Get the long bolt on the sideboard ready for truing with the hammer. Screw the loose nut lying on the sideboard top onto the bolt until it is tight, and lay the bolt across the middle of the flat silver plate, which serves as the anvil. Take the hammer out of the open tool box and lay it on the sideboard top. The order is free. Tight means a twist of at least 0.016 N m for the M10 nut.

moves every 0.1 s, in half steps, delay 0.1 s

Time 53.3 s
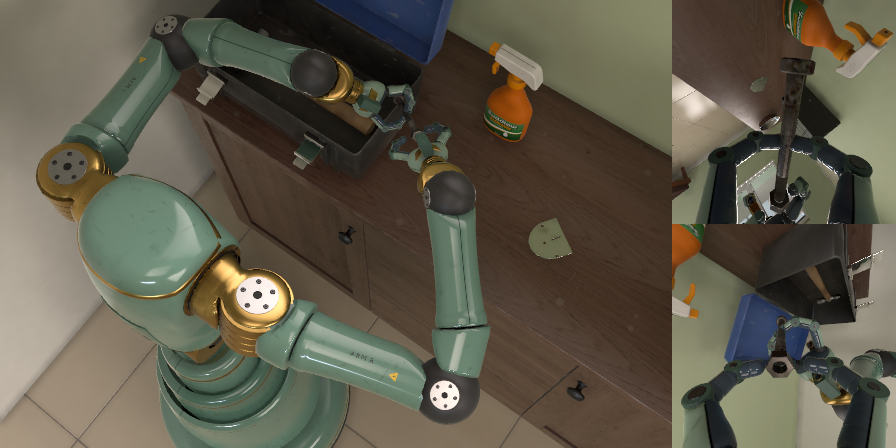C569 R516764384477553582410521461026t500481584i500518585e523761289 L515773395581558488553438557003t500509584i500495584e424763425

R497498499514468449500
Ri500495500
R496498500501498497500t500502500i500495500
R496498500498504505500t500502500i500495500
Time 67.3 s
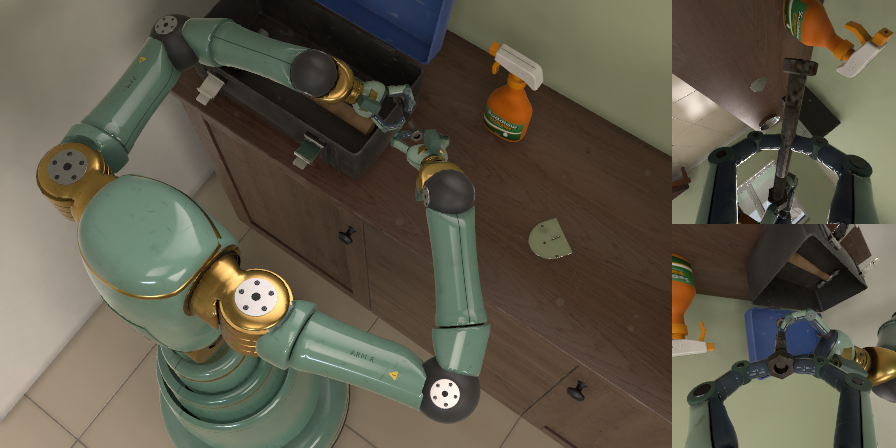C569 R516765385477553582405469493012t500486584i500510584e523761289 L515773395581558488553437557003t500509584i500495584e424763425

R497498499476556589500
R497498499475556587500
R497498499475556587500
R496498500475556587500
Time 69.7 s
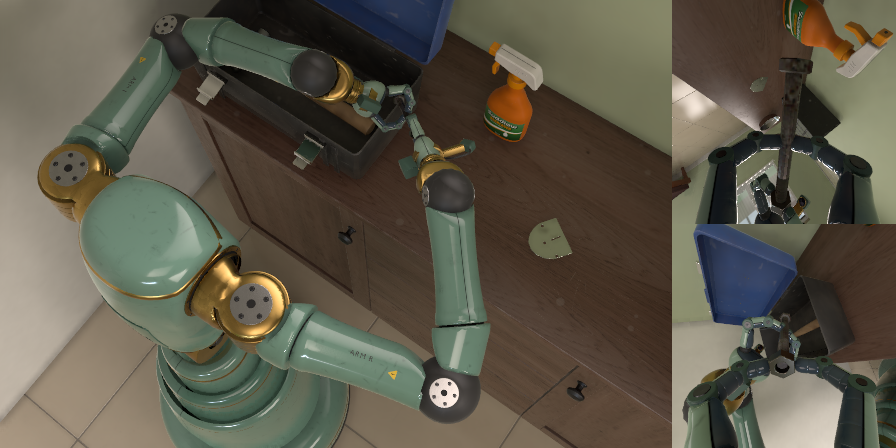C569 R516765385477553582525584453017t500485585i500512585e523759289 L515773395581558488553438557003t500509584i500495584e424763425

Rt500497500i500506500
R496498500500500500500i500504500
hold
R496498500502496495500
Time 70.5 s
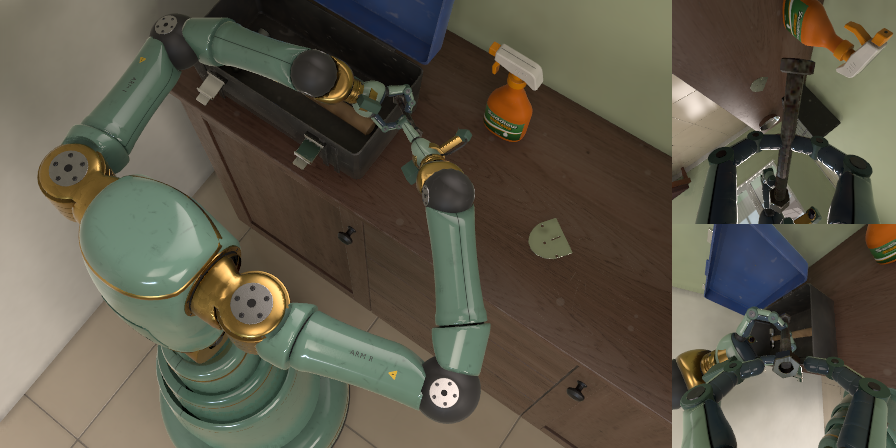C569 R516765385477553582562573471027t500481585i500519585e523760289 L515773395581558488553438557003t500509584i500495584e424763425

R496498500524444411500
R497498499524444411500
R497498499525442413500
R497500499525442413500
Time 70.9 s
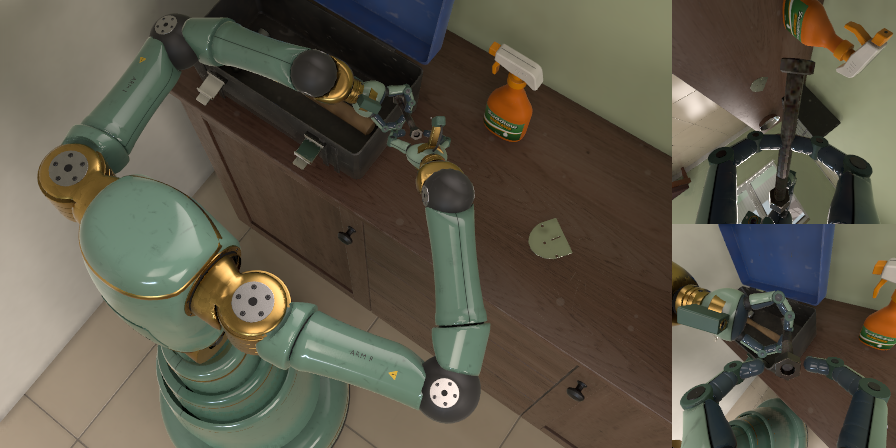C569 R516765385477552582597518515027t500481585i500519585e523760289 L515773395581558488553438557003t500509584i500495584e424763425

R496498500524444411500
R496498500524444411500e503498501
R497498499525444413500
R497498499525444413500
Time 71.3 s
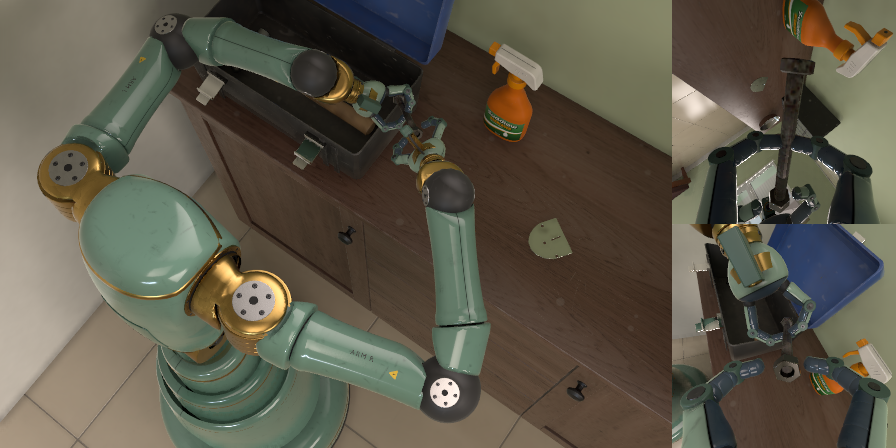C569 R516764385477552582572453551027t500481585i500519585e523760289 L515773395581558488553438557003t500509584i500495584e424762425

R497498499524444411500
R497498499524442411500
R496498500524442411500
R496498500525444413500
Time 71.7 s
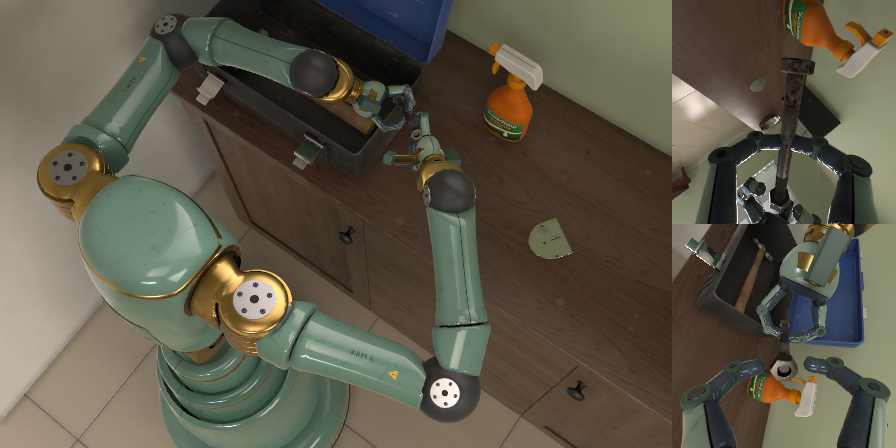C569 R516765385476553582502416555027t500481585i500519585e524761289 L515773395581558488553438557003t500509584i500495584e424762425

R496500500525444413500
R497498499526444410500
R497498499526442410500
R497498499524444411500e504496503
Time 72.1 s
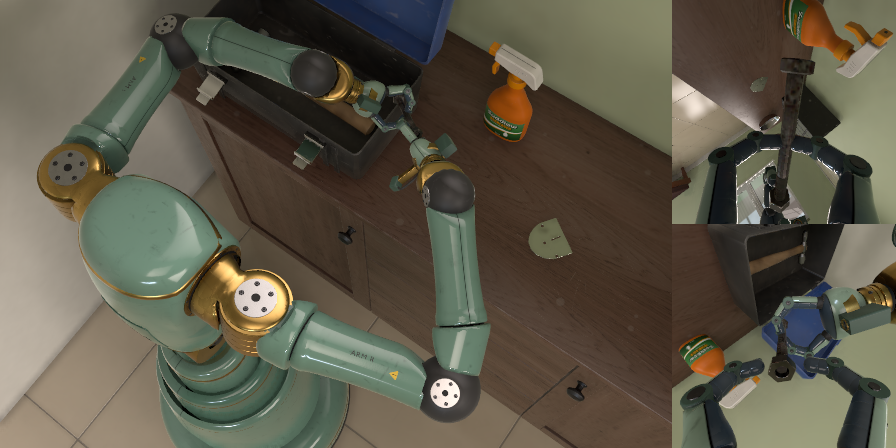C569 R516765385477552582431432524027t500481585i500519585e524761289 L515773395581558488553438557003t500509584i500495584e424762425

R497498499525444413500
R496498500525444413500
R496500500524444411500
R497498499526444410500
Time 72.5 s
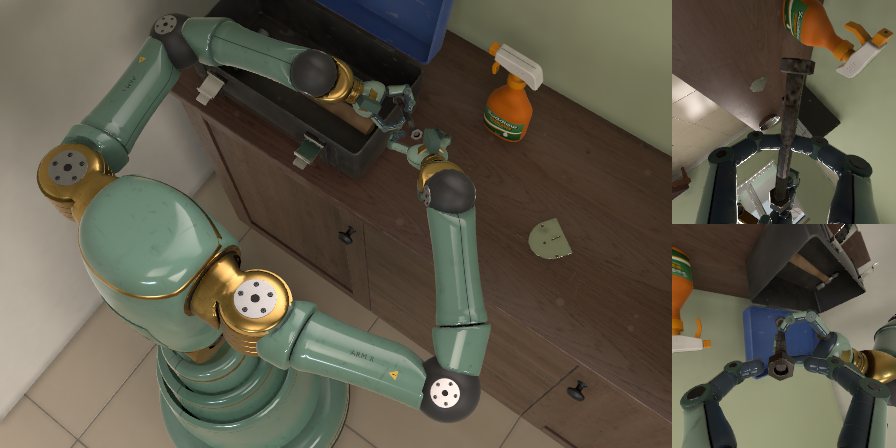C569 R516765385476552582403489479027t500481585i500519585e524761289 L515773395581558488553438557003t500509584i500495584e424762425

R497498499527444412500
R497498499523448418500t500507500i500495500
R496498500514466449500
R496498500505488482500i500495500
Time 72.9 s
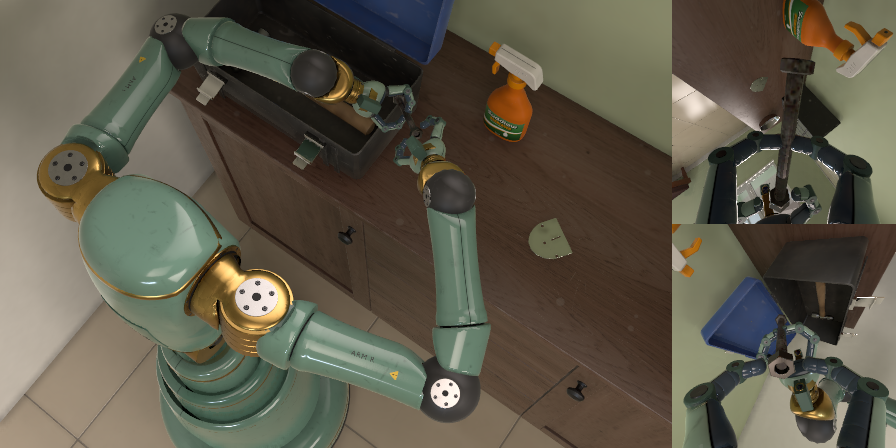C569 R516765385476552582430550448022t500484585i500517585e524761290 L515773395581558488553438557003t500509584i500495584e424762425

R497498499i500495500
R497498499498504505500i500495500
R497498499488524536500t500497499i500499500
R496498500480544569500t500500498i500496498
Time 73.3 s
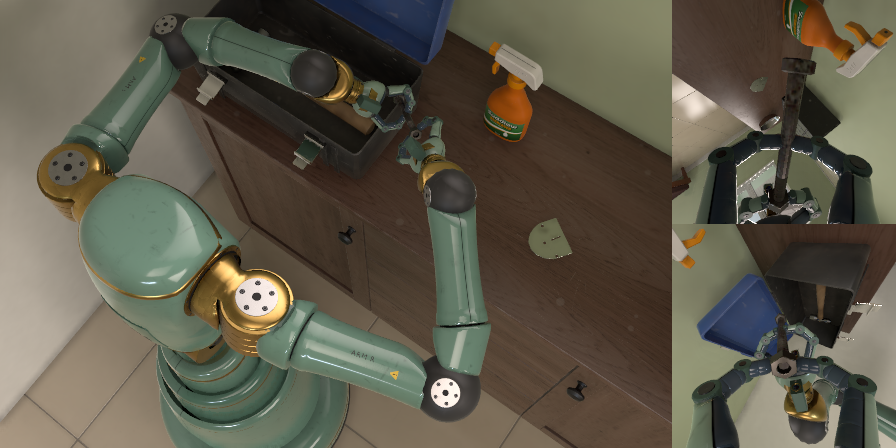C569 R516765385476552582429548448015t500487585i500512585e524762290 L515773395581558488553437557003t500509584i500495584e424762425

R496498500476554584500t500504496i500493495
R497498499475556587500t500506496i500490494
R497498499475556587500i500492495
R497498499475556587500t500507498i500490496
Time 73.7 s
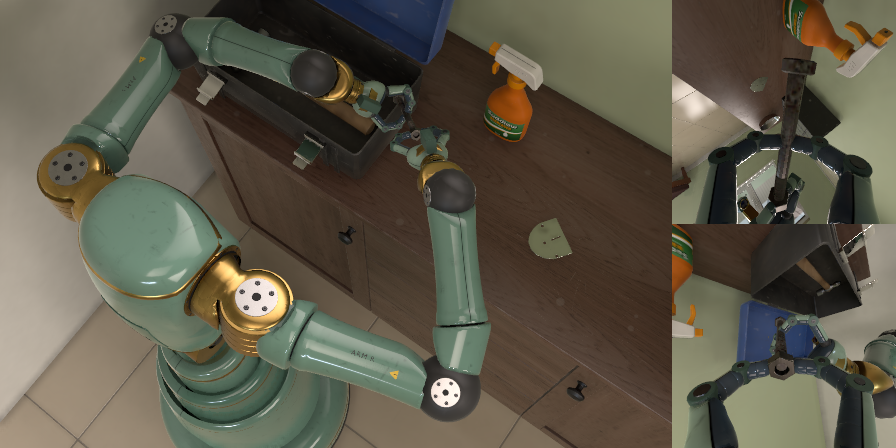C569 R516765385476552582403485481013t500486583i500510583e524761290 L515773395581558488553438557003t500509584i500495584e424762425

R497498499475556587500i500491496
R497498499475556587500t500507497
R496498500475556587500i500490495
R496498500475556587500e501492502 Le502504499
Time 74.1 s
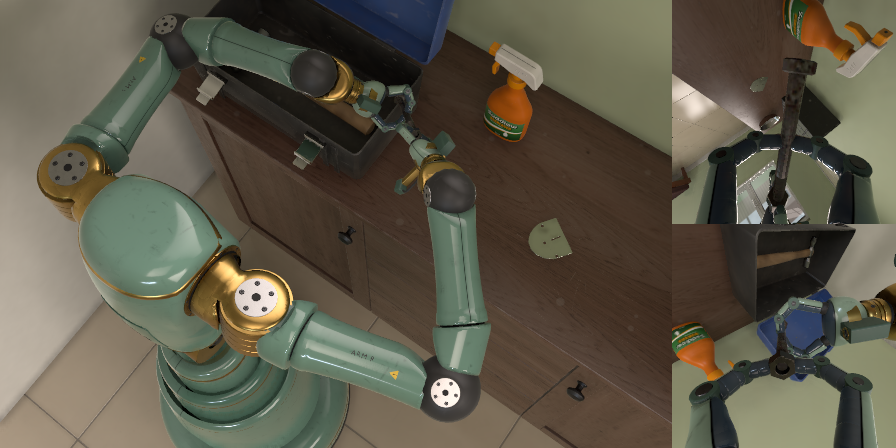C569 R516765385476552582434429526012t500487584i500510584e524761290 L515773395581558488553437557003t500509584i500495584e424762425

R497498499473556588500
R496498497476556589500
R496500500476556589500
R497498499475556587500
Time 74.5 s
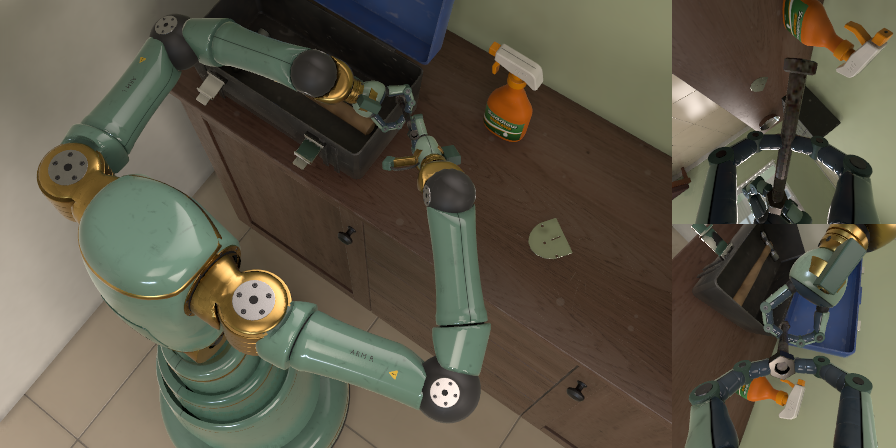C569 R516765385476552582507417555012t500487584i500510584e523760289 L515773395581558488553437557003t500509584i500495584e424763425

R497498499475556587500
R496498500475556587500
R496498500475556587500
R497498499475556587500
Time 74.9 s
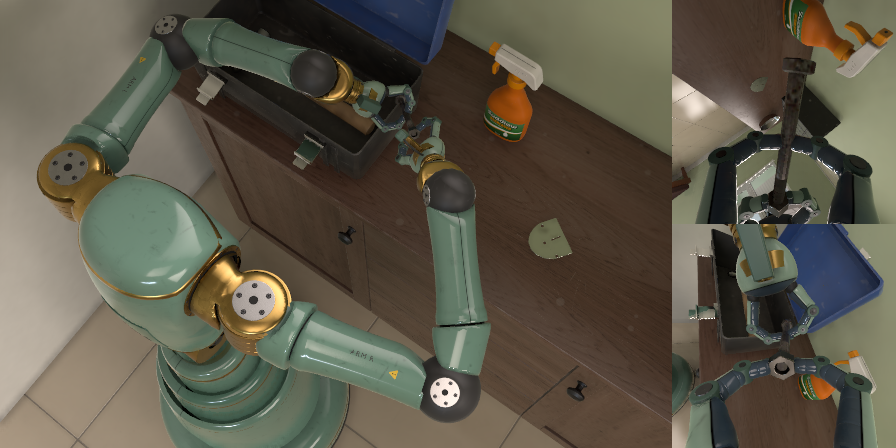C569 R516765385476552582574455550012t500487584i500510584e524760289 L515773395581558488553437557003t500509584i500495584e424763425

R497498499475556587500
R496498497476556589500
R495498498476556589500
R496498500475554587500
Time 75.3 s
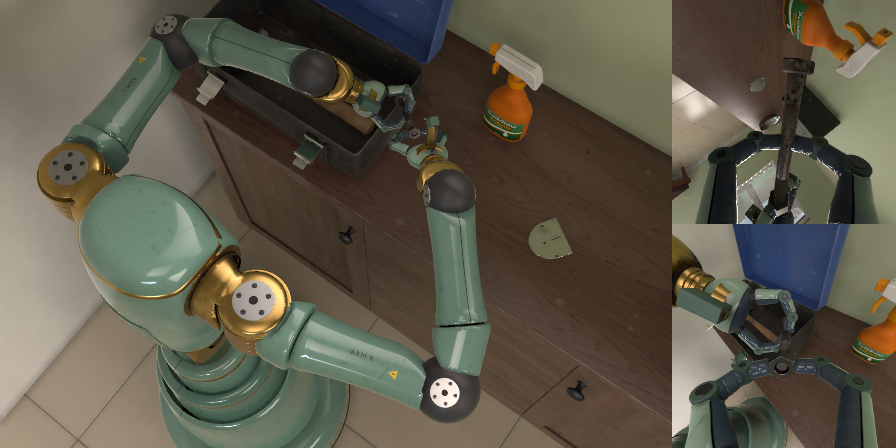C569 R516765385476552582597522514012t500487584i500510584e523760289 L515773395581558488553438557003t500509584i500495584e424763425

R497498499475554587500
R497498499473556588500
R496498500473556588500
R496498500477552582500t500506497i500492497
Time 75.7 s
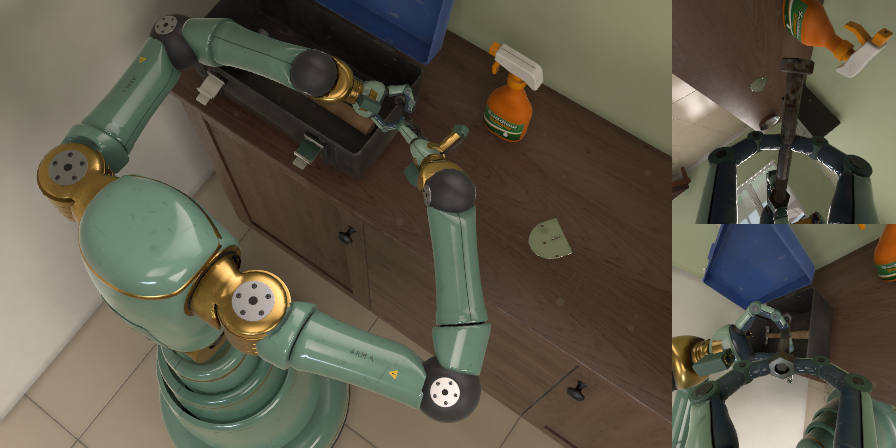C569 R516765385476552582559575469012t500487584i500510584e524760289 L515773395581558488553438557003t500509584i500495584e424763425

R497498499486534551500t500502499i500497499
R497498499495512518500t500499500i500501500
Rt500497500i500503500
Rt500495500i500505500
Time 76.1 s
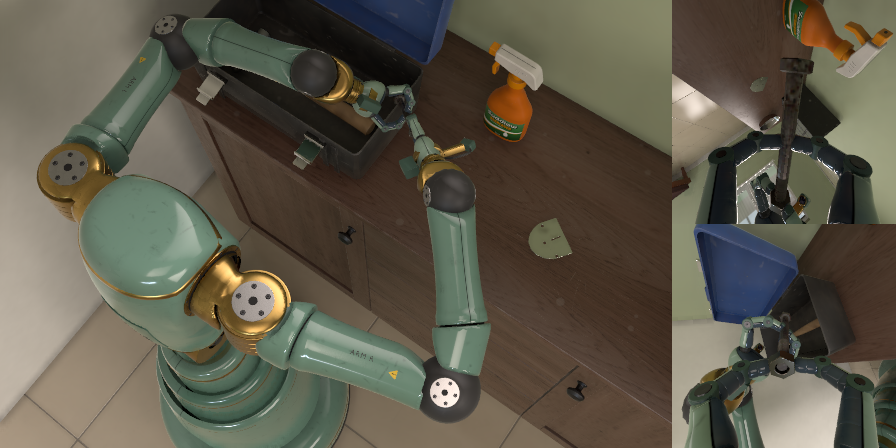C569 R516765385476552582526585454015t500486585i500512585e523760289 L515773395581558488553438557003t500509584i500495584e424763425

Rt500494500i500507500
Rt500497500
Ri500503500
hold
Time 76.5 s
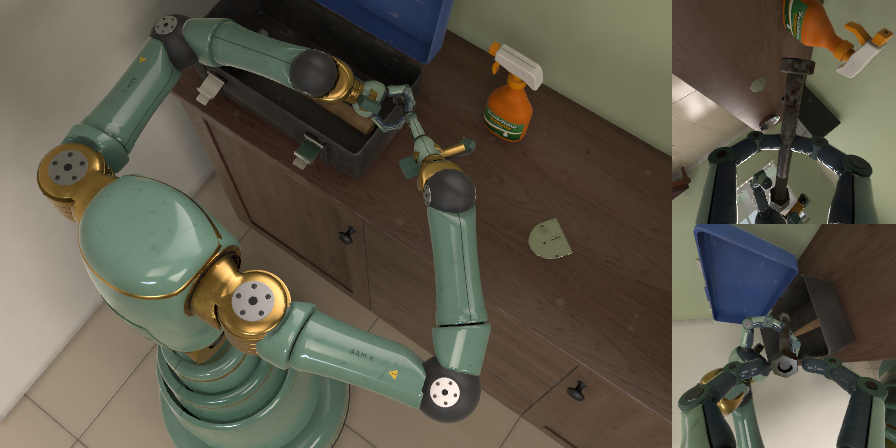C569 R516765385476552582526585454026t500481585i500518585e523760289 L515773395581558488553438557003t500509584i500495584e424763425

R497498499502496495500
R497498499509478463500
R496498500520456429500e501494502 Le502502499
R496498500526446415500
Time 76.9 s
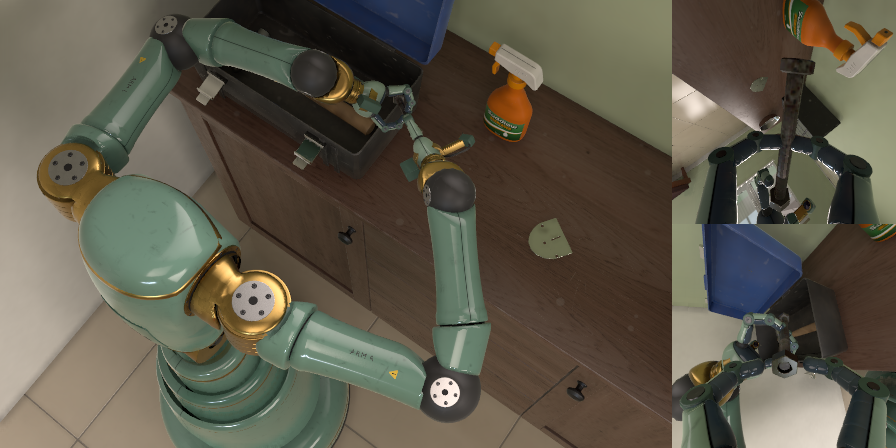C569 R516765385476553582547580462026t500481585i500518585e524760289 L515773395581558488553438557003t500509584i500495584e424763425

R497498499527444412500
R497498499524444411500
R497498499524444411500
R496498500526442410500
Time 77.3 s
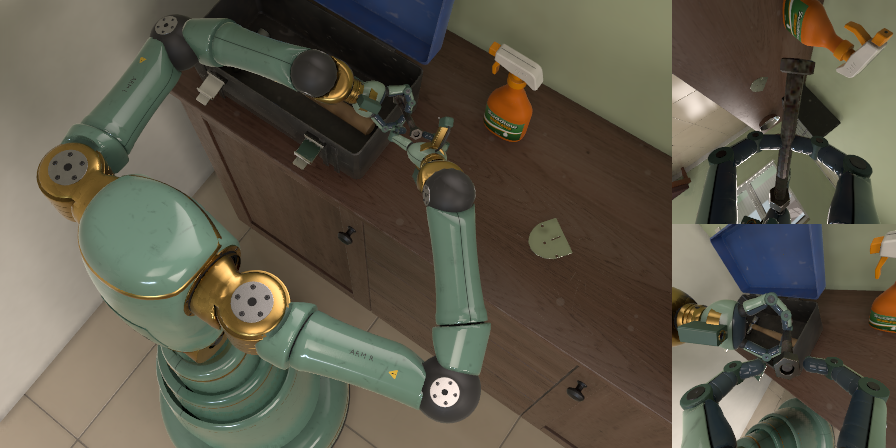C569 R516765385476552582594534505026t500481585i500518585e523759289 L515773395581558488553438557003t500509584i500495584e424763425

R496498500526442410500
R497498499525444413500
R497498499525444413500
R497498499526444410500
